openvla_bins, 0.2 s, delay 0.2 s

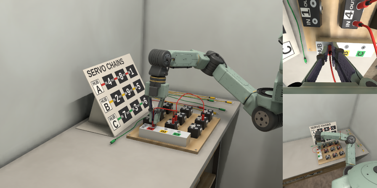R 51 99 1403, -9 98 19, 92 15 -35, 9. Base. Camera 604, 3 -95 -30

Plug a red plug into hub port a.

128 129 128 128 128 128 50 128 128 128
